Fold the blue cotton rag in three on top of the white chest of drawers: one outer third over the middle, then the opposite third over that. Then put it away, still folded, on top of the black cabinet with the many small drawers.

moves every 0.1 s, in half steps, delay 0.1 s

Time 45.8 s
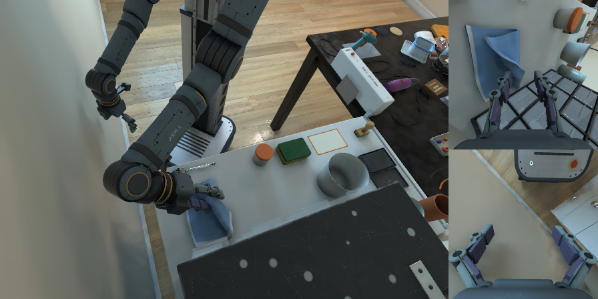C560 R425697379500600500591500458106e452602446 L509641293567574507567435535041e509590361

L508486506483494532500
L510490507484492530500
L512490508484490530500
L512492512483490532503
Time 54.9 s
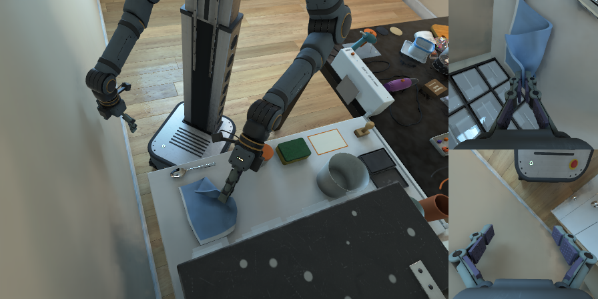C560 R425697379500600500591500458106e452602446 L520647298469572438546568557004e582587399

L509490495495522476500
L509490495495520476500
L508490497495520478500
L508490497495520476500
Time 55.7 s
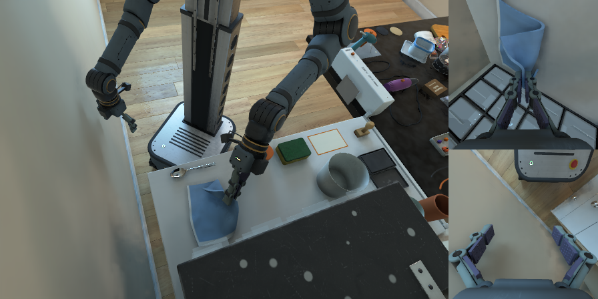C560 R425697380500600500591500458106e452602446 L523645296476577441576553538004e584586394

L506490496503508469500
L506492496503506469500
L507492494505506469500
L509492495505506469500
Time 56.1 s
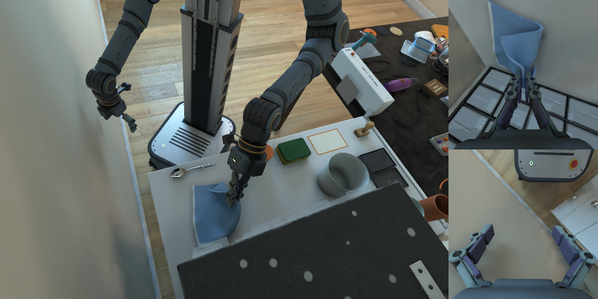C560 R425697379500600500591500458106e452602446 L524644294487582444587537534003e579590393

L511492496505506469500
L511494496504506471500
L506496496503504479500
hold
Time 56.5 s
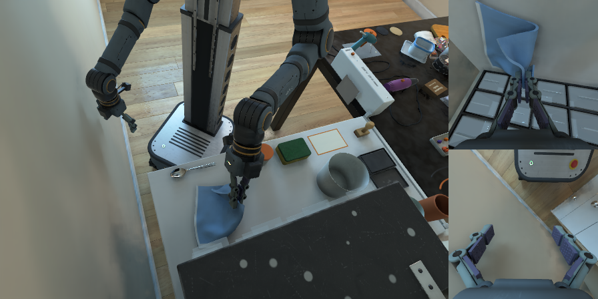C560 R425697379500600500591500458106e452602446 L526643293500585447593519531003e571594392

L499498502
hold
hold
hold
hold
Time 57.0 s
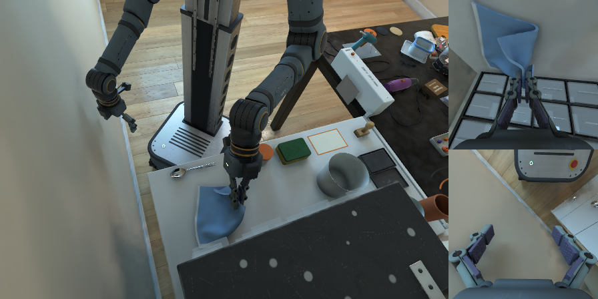C560 R425697380500600500591500458106e452602446 L526643293504585447594515530003e568596391

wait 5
L497498501506500487500
L495500498511500476500
L488502497513500466500
L486504496514500465500
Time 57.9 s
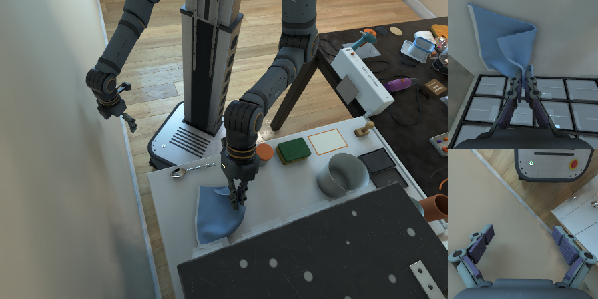C560 R425697380500600500591500458106e452602446 L526643292511586451595506531004e563598391

L484504497515500463500
L486504498516500463500
L484506497516500463500
L484508497516500463500
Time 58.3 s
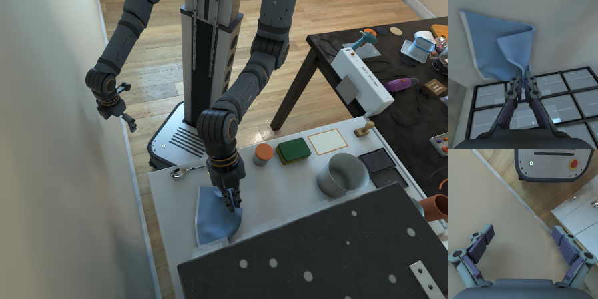C560 R425697380500600500591500458106e452602446 L524644291530586459594482530003e545603388

L482508496515500463500
L484510497514500465500
L481512498514500465500
L481514498514498465500
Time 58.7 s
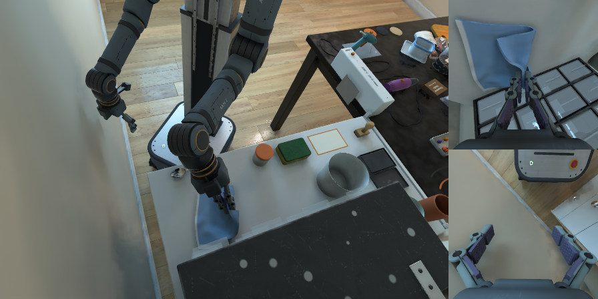C560 R425697380500600500591500458106e452602446 L521647290548581467587459527003e529603384

L479514497514498465500
L479516497514498465500
L477516496516498465500
L477516496515498467500
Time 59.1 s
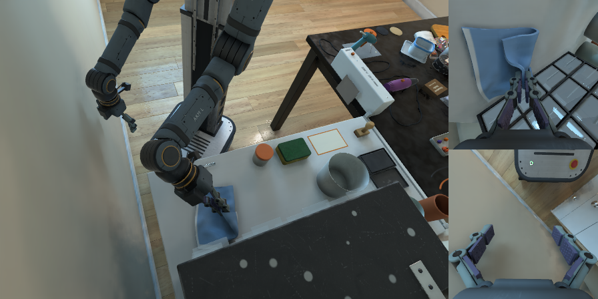C560 R425697380500600500591500458106e452602446 L517650290566571475575438523003e518600377

L486508498510500478500
hold
L498498504
hold
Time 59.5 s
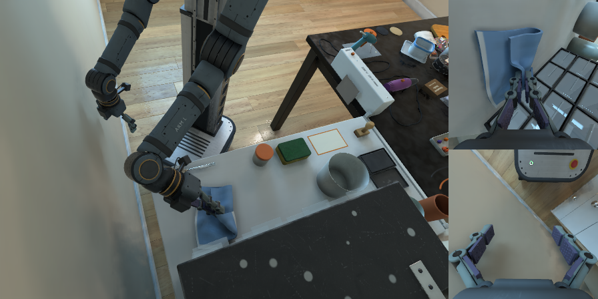C560 R425697379500600500591500458106e452602446 L514652289575563479567428519004e511595370

L501498503
hold
hold
L502500501
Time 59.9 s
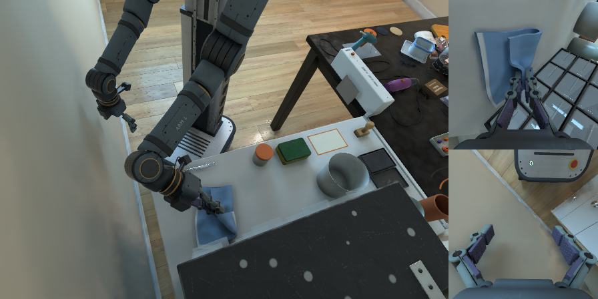C560 R425697380500600500591500458106e452602446 L514652289574564479567428519004e511595370

hold
L502498501
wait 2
L502498501
hold
L501498503500496500500
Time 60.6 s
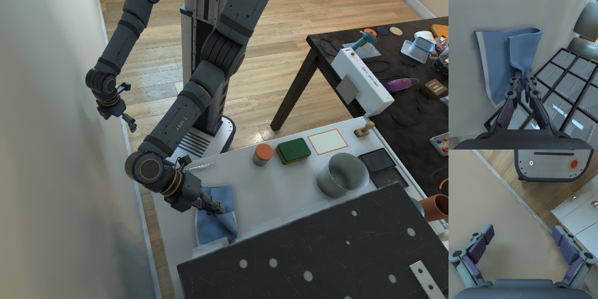C560 R425697380500600500591500458106e452602446 L515652289574564479567428519004e512595370

L499498508500490500500
L498498510500486500500
L499500513500484500500
L499500513499484502500
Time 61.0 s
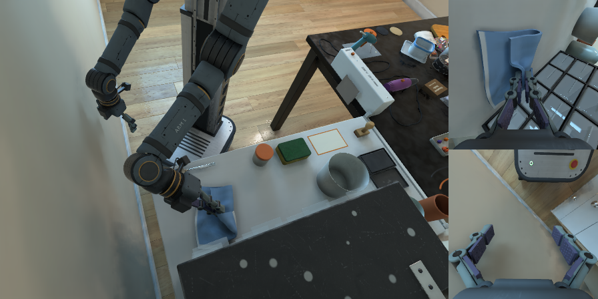C560 R425697380500600500591500458106e452602446 L514652290575564482566428523004e511594368

L499498513499484502500
L497498512499484502500
L496500514500484500500
L496500514500484500500
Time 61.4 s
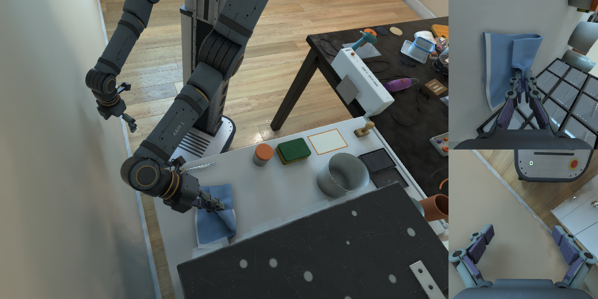C560 R425697380500600500591500458106e452602446 L514652292576564490564429530003e510592365

L498500514499484502500
L500498511501486503500
hold
hold
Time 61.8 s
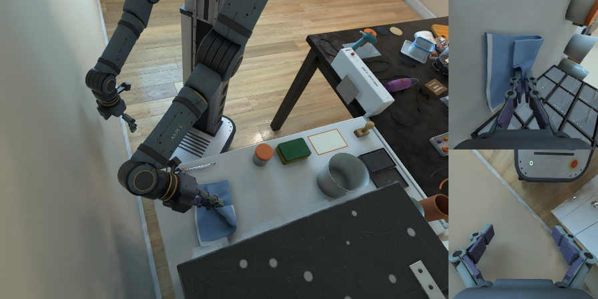C560 R425697380500600500591500458106e452602446 L513652293576565496561430536003e509591363

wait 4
L498498504
hold
hold
L501498503
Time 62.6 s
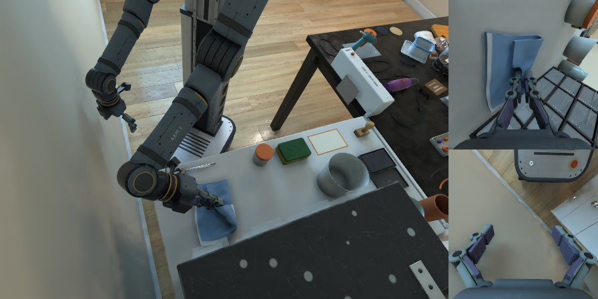C560 R425697380500600500591500458106e452602446 L513652294576565498561429536003e509591362

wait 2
L503494503498500499508
L503492503498500499510
L502490505
L498492504
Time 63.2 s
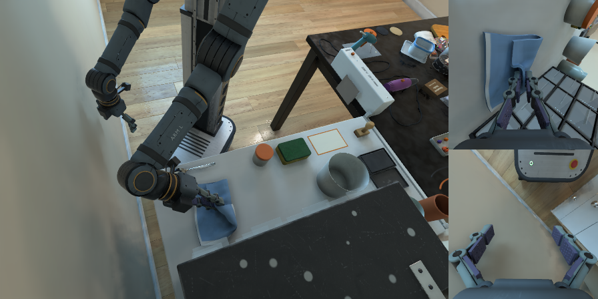C560 R425697380500600500591500458106e452602446 L513652294576565497561430536013e509591363

L492488503
L486484502
L479480502
L477480503
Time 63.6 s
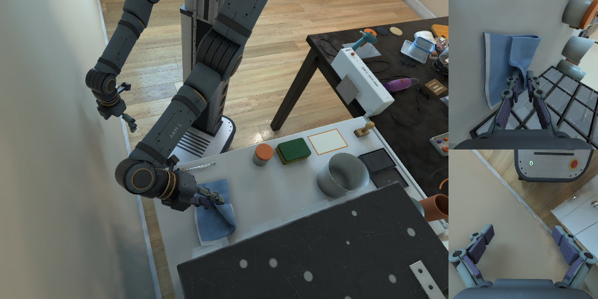C560 R425697380500600500591500458106e452602446 L512650294576565497561430536013e509591363

L474478504
L474476504499498502504
L481472507493492510500
L493466510487484520500
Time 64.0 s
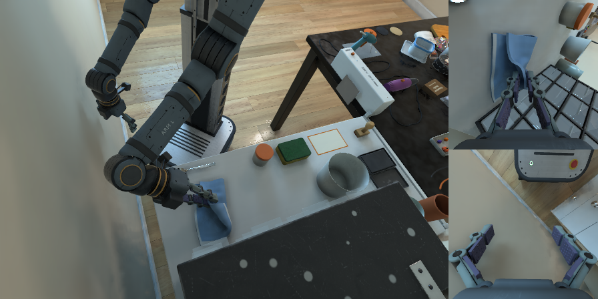C560 R425697380500600500591500458106e452602446 L508647294576565497561430536013e506590363

L501468513483478528500
L506472516482476529500
L507482514480476526500
L508488512477474522500
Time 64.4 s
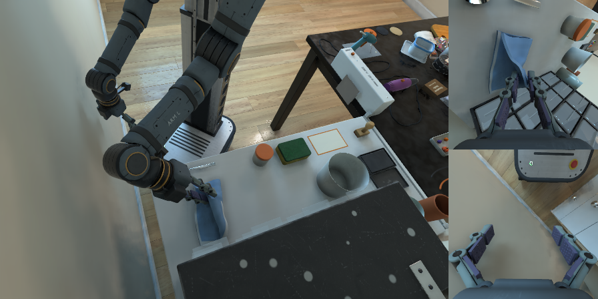C560 R425697380500600500591500458106e452602446 L507641296566575499566443549017e509594368

L507492510475474522500
L508492510475474522504
L510494511475476522500
L511496509475476522500
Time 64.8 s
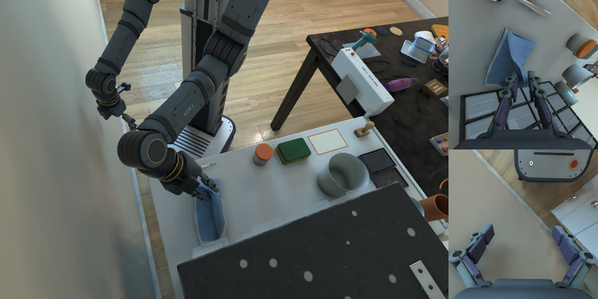C560 R425697380500600500591500458106e452602446 L508640298554584496564462567017e514597373

L511496509475476522500
L511496509474476523500
L511496509474476523500
L509496509474476523500
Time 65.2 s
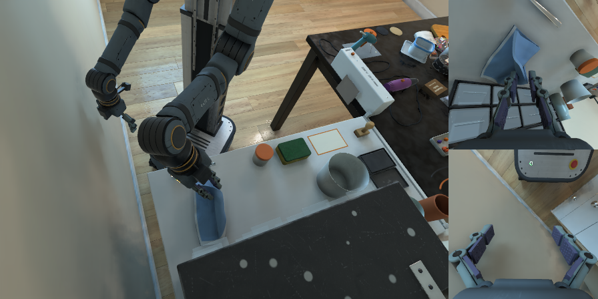C560 R425697380500600500591500458106e452602446 L510639299543590489557482581022e519600378

L510498507475476522500
L510498507473476521504
L510500507471476520500
L510500507471478520500
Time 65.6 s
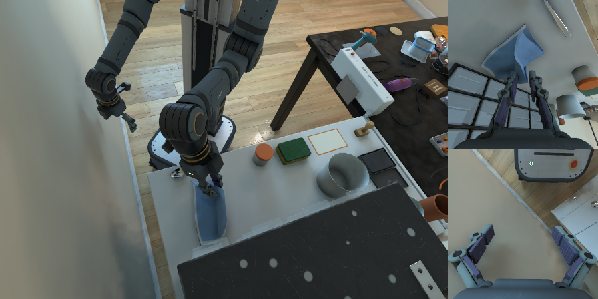C560 R425697380500600500591500458106e452602446 L511639300532592480545504589022e526602384

L510500507469480519500
L510500507469480519500
L510502507469478519500
L508502506469478519500
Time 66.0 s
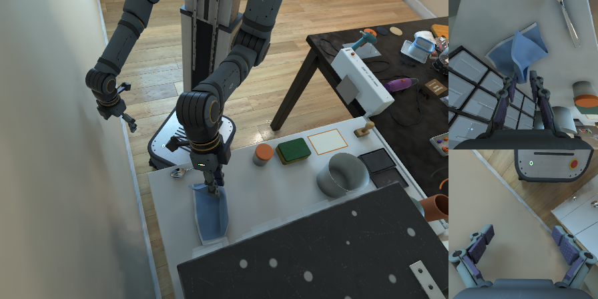C560 R425697380500600500591500458106e452602446 L513639301525591467531525592026e532604393

L508504506469480519500
L507504508469480521505
L508504506469480521500
L508504506469478519503
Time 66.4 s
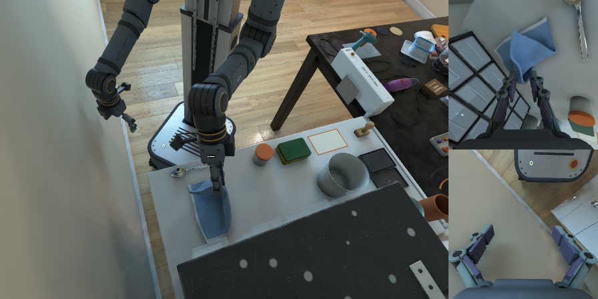C560 R425697380500600500591500458106e452602446 L515640302518585451512547587027e539603404

L509504504468478518500
L506506505468478518500
L507506503468480518500
L505506502470480517500
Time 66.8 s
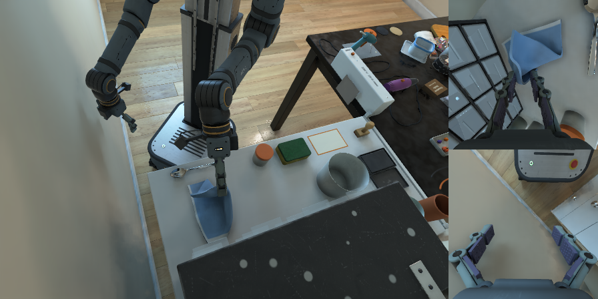C560 R425697380500600500591500458106e452602446 L516641303517577439496562578029e540602411

L505506502479486513504
hold
hold
hold
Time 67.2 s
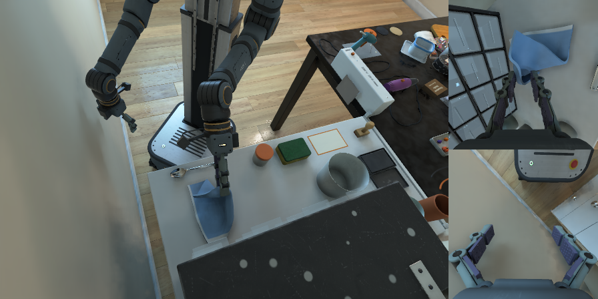C560 R425697380500600500591500458106e452602446 L517642303517570430484572568030e540601417

hold
L501498503500500500497
hold
hold
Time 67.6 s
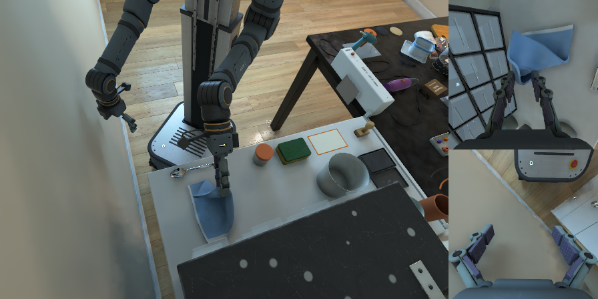C560 R425697380500600500591500458106e452602446 L517642303517570430484572568032e540600417

L499498502
hold
hold
L503498499506514501497
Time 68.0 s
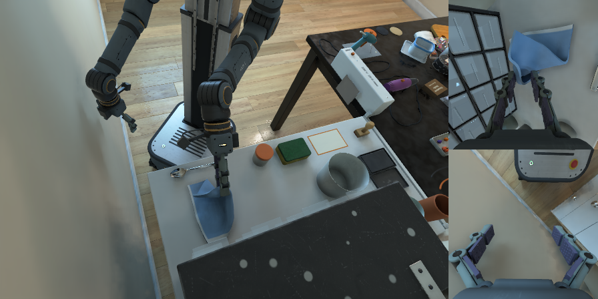C560 R425697380500600500591500458106e452602446 L517642303517570430484572568030e540600417

L504498495512526499495
L507498494516536498500
L505500494518536499500
L505500494520538500500
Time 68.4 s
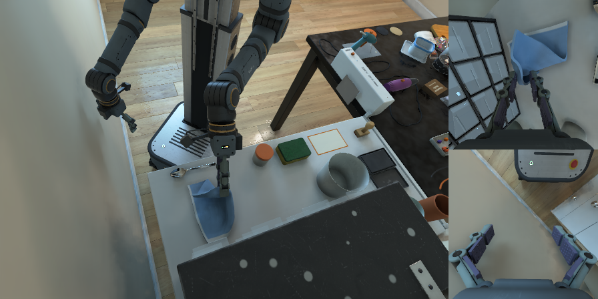C560 R425697380500600500591500458106e452602446 L517642302509573433493568573024e549600413

L503500493518538499496
L503502493518538499500
L501502494518536499497
L501502494518536499500
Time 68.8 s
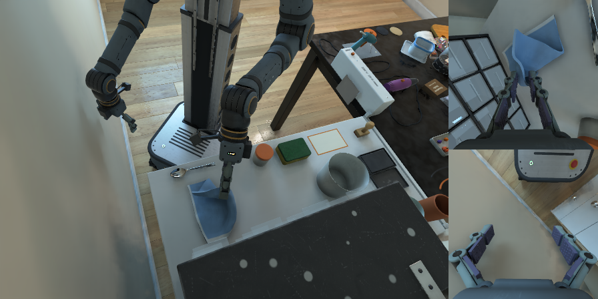C560 R425697380500600500591500458106e452602446 L518643300494581441512559580020e565597403

L502502495519538497500
L502502495519538497500
L501502494518536495500
L498502495517536490500
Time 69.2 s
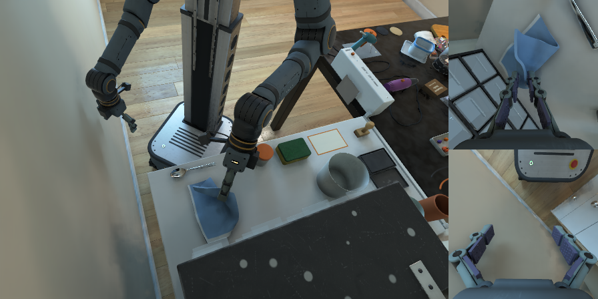C560 R425697379500600500591500458106e452602446 L519644299483587453531549581017e574592392

L498504495515536487497
L495504496515536485500
L495506496515534487497
L495506498515534485500
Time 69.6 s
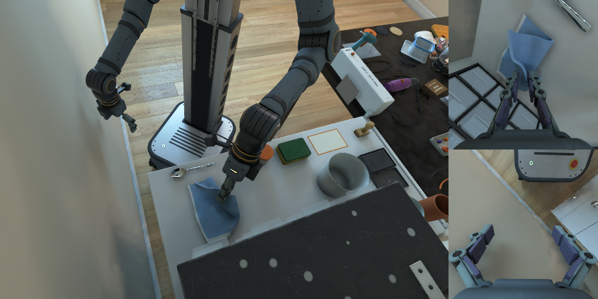C560 R425697379500600500591500458106e452602446 L518645298481592466552539576016e573592385

L497506497515536485500
L497508497515536485497
L498508495515534485500
L496510494514534484500
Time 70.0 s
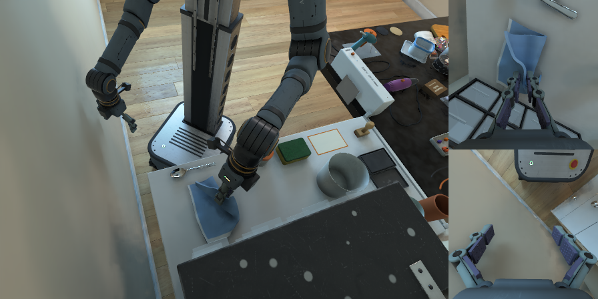C560 R425697379500600500591500458106e452602446 L518647297483597480571526566010e567595379

L496510494514534484500
L495510496514536484500
L495510498515532487500
L496506498509522491500
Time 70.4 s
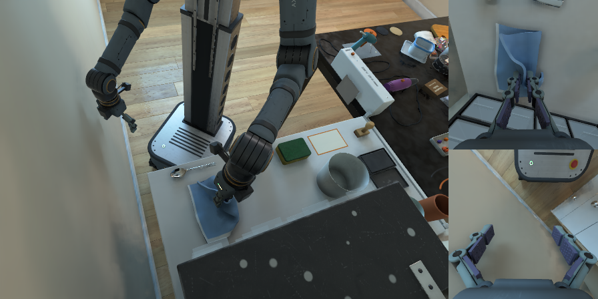C560 R425697379500600500591500458106e452602446 L517649295489599492585513550011e558597373

L497502501504510495500
hold
hold
hold
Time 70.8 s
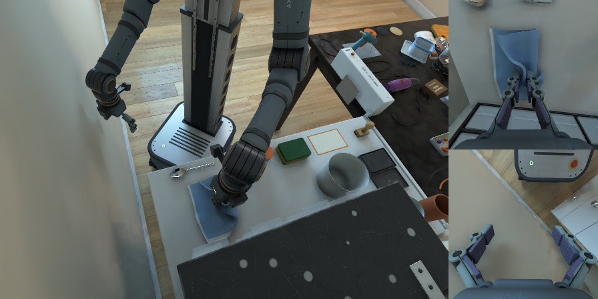C560 R425697379500600500591500458106e452602446 L517650295493600497590508542011e554597371

hold
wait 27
L499500502
L499504502
L499506502
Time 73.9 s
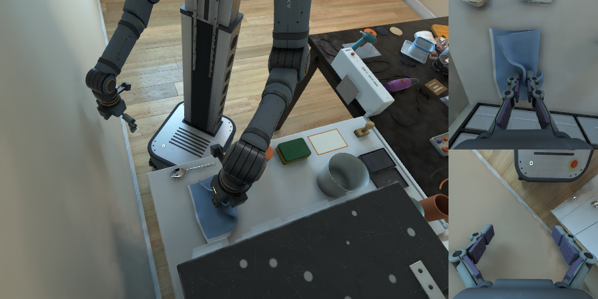C560 R425697380500600500591500458106e452602446 L517650295493600497590508542011e554597371

L499506502
L499504502
L501504503
L501506503
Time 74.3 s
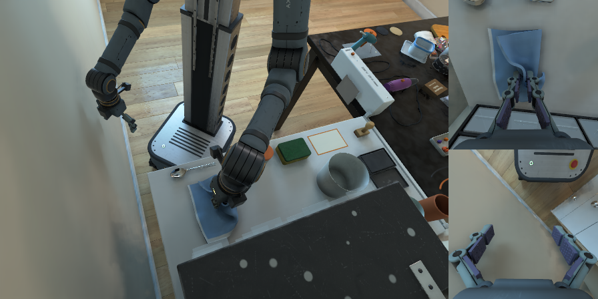C560 R425697379500600500591500458106e452602446 L517652295493600497590508542011e553597371

L501508503
L501508503
L501506503
L499504502
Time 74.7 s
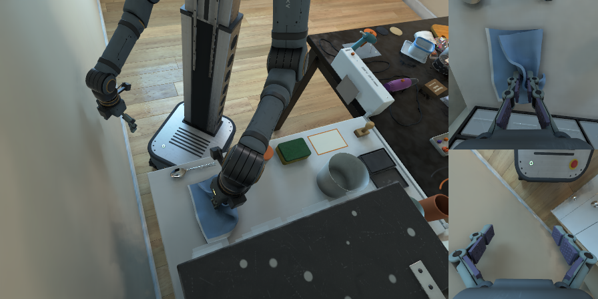C560 R425697380500600500591500458106e452602446 L517653295493600497590508542011e553597371

L499506502
L499506502
L499508502
L499496502
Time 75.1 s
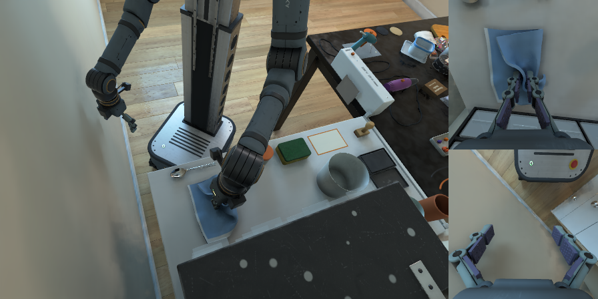C560 R425697380500600500591500458106e452602446 L517654295493600497590508542011e553598371

hold
hold
hold
hold
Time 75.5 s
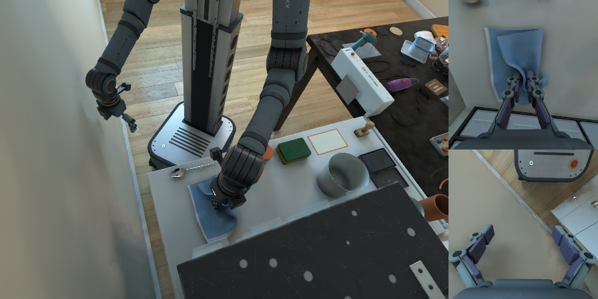C560 R425697379500600500591500458106e452602446 L517654295493600497590508542011e553598371

hold
L499500502
L499502502
L499502502
L499502502
L499502502500500500503
L497502501
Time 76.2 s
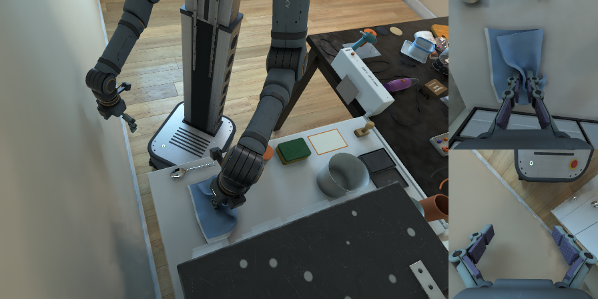C560 R425697380500600500591500458106e452602446 L517654295493600497590508542011e552598371

L496502500500500500507
L494504499
L496504500500500500503
L494504499
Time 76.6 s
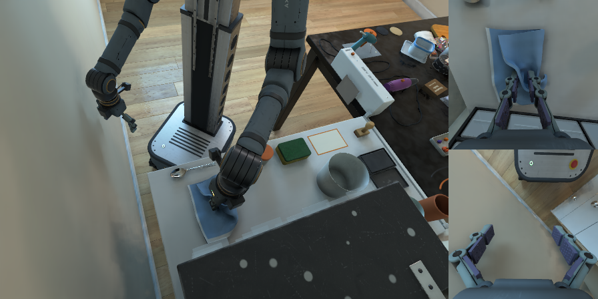C560 R425697380500600500591500458106e452602446 L516654294493600497590508542019e552598371

L494502499500500500504
L494502499
L494502499499500502503
L494502499
